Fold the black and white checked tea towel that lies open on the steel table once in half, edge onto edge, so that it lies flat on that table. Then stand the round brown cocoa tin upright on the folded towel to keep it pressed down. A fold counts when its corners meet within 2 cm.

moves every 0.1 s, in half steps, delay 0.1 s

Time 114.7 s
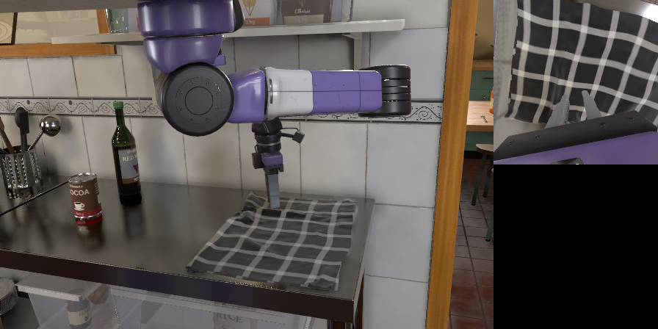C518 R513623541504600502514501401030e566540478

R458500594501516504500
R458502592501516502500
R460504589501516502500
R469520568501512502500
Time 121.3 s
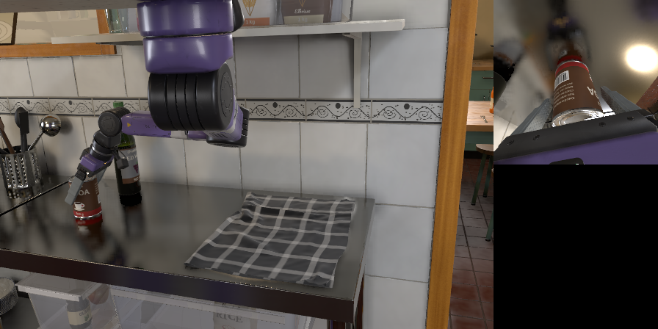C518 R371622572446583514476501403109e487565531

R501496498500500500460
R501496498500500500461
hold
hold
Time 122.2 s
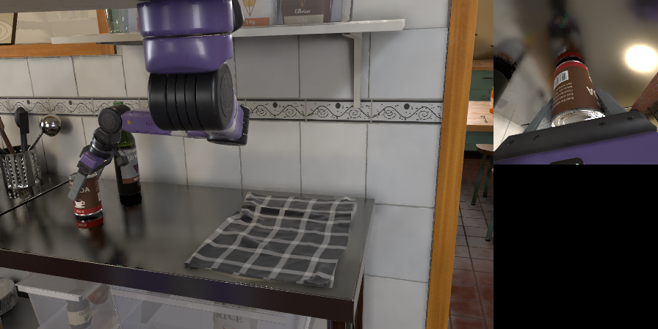C518 R372620572446583514476500403080e488564531

R539456486
R552470483
R545482485
R527488491
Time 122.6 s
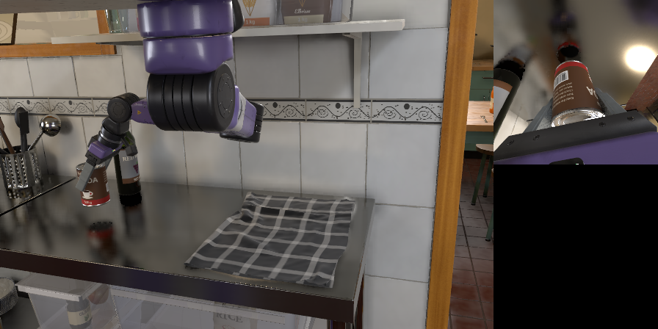C518 R379612570446583514476501403080e496562530

R512494495
hold
hold
hold
R516494494
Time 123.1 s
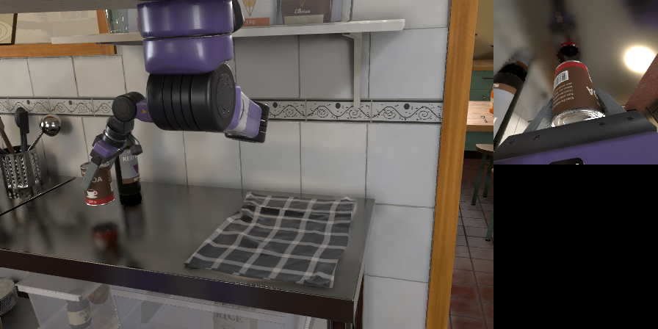C518 R383612569446583514476500403080e499563529

R537494487
R565492480
R586492473
R597494470
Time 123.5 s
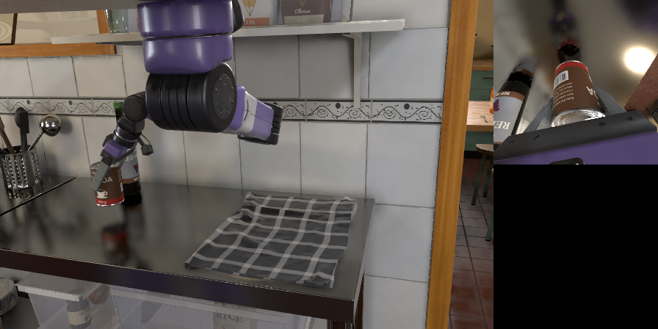C518 R391611566446583514476501403080e507563527

R600494469
R601494469
R603494470
R604494468
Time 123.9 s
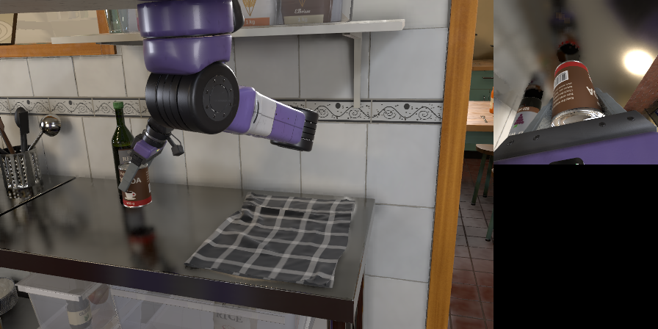C518 R416611560446583514476501403080e527565516

R602494467
R602494467
R603494466
R601494465
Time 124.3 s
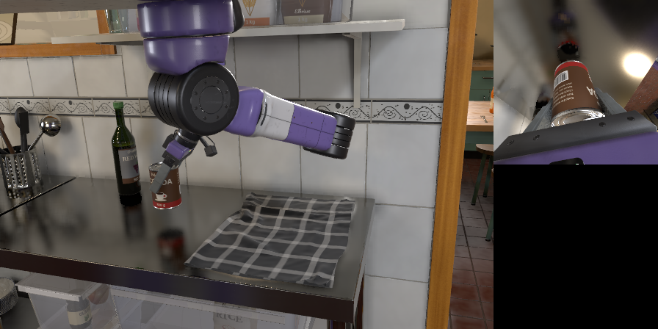C518 R438610553446583514476501403080e545566501

R601494465
R601496465e552502408
R601496465
R601496463
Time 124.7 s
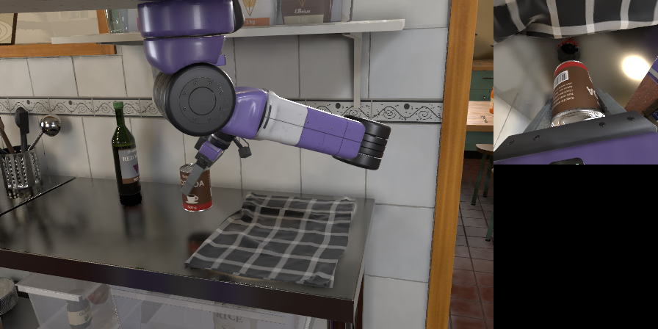C518 R461610545446583514476501403080e558566481

R601494463
R601494463
R601496463
R599496463
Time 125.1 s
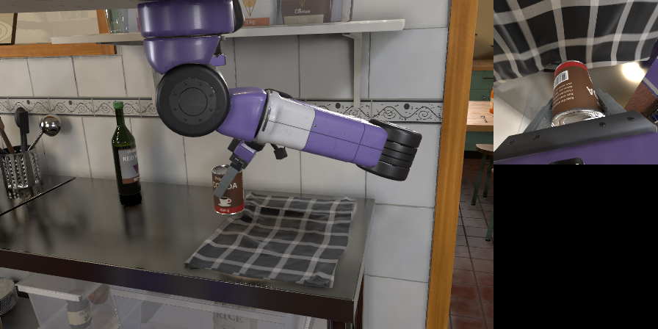C518 R483610538446583514476501403080e566564460

R600496461
R599496463
R594500465
R574516472
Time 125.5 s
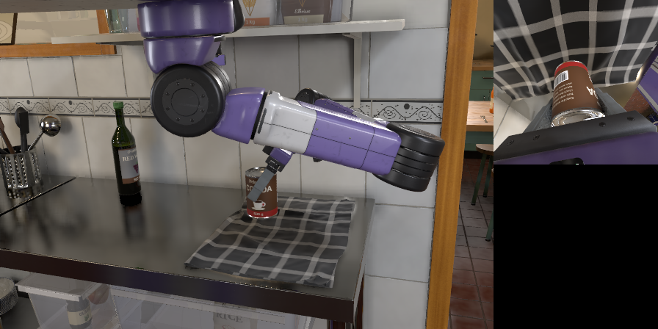C518 R505610530446583514476501403080e569562441

R549530480
R525534490
R509530496
R502522499
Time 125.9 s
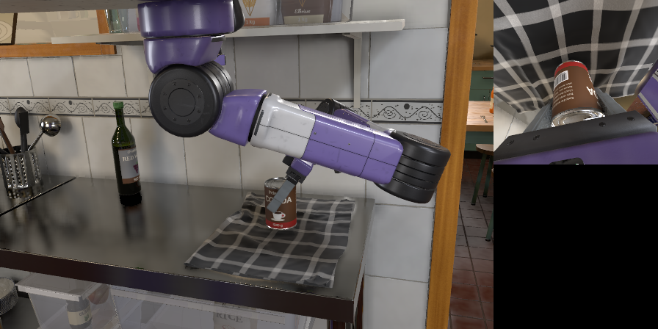C518 R514618526446583514476500403080e568564433

R501514498
R501506498
hold
hold
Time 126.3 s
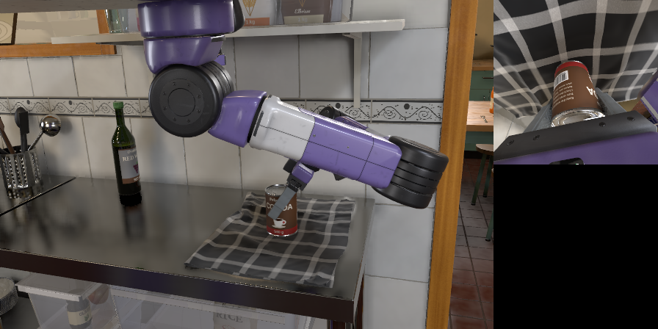C518 R514621526446583514476500403080e567567433

hold
hold
hold
R498494501
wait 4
R498500499500500500530
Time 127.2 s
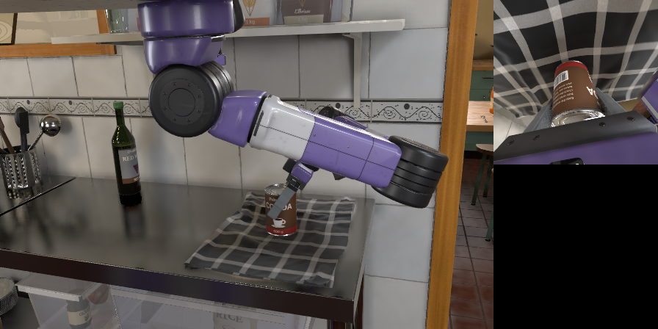C518 R514621526446583514476500403080e567566433

hold
R501498498
hold
R501496498
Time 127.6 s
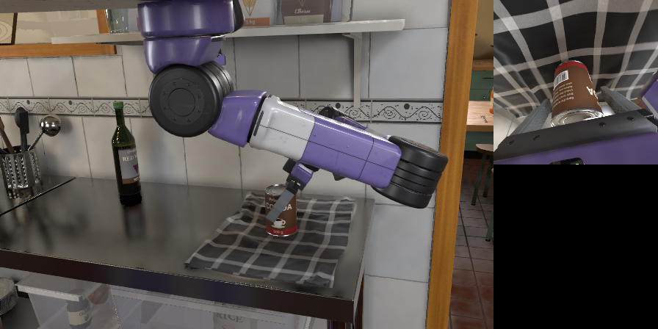C518 R514622526446583514476500403110e567567433

R509490496
R522482494
R545468487
R560456483
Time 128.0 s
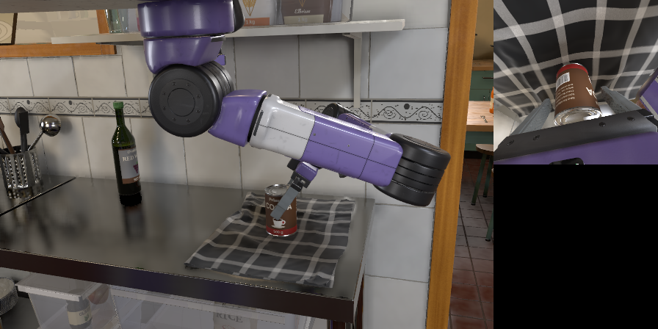C518 R518619525446583514476500403110e567565432

R571448482
R572444480e506472479
R569444481e506470485
R562448484
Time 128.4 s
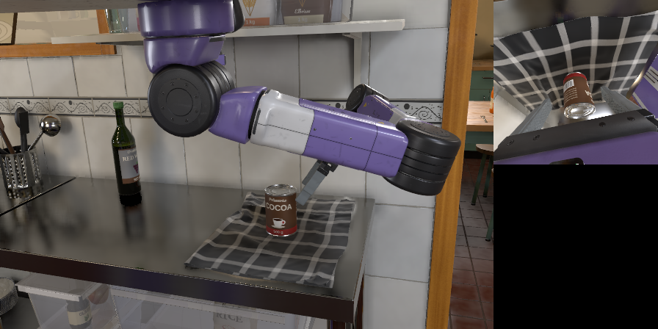C518 R532609522446583514476501403110e569558427

R545460487
R527474493
R513488497
hold
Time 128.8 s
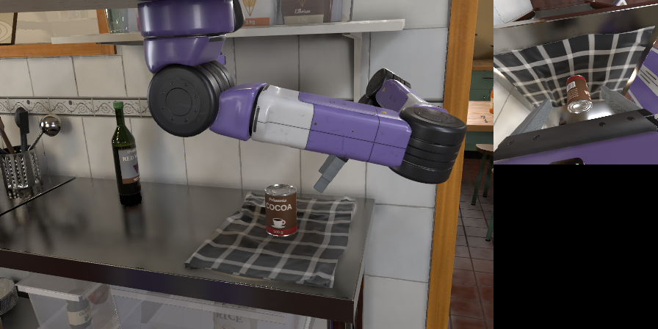C518 R543600519446583514476500403110e570553425

hold
hold
R498496499
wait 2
R498498499
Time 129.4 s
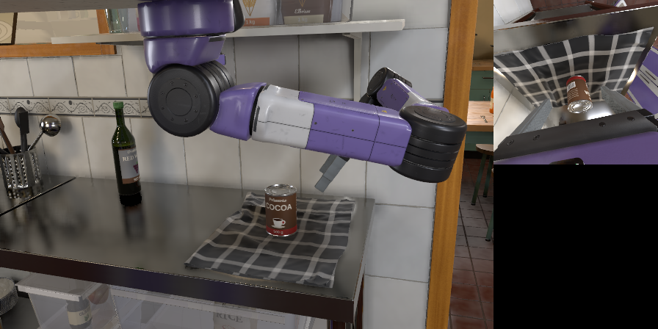C518 R543600519446583514476500403110e570552425

hold
hold
hold
hold
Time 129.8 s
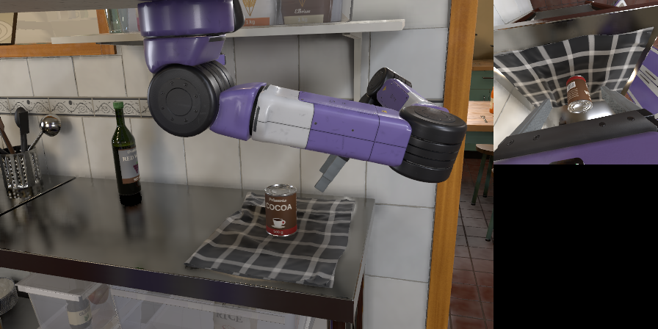C518 R543600519446583514476500403110e570552425

hold
hold
hold
hold
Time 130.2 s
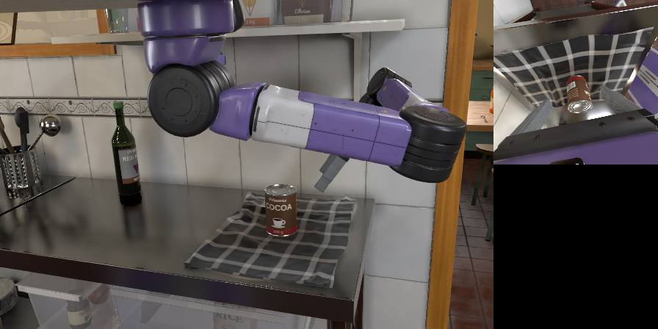C518 R543600519446583514476500403110e570552425

done
